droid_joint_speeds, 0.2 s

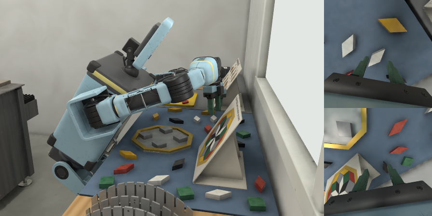R joints 143 2 -91 76 -78 97 -80, 525 36 1009, 13 -7 -99, 43 90 -1, 52. L joints 114 56 -69 101 88 -105 -15, 520 324 914, 0 0 -100, 86 51 0, 52. Torso joints 329. Base. Camera 534 -1294 1464, -18 93 -32, 98 19 1

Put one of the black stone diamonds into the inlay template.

[-0.26, -0.19, -0.29, -0.53, -0.31, -0.20, 0.07, 0.52, -0.05, -0.03, -0.01, 0.04, -0.04, 0.04, -0.24, 0.52, -0.002, 0.000, 0.000, 0.00]
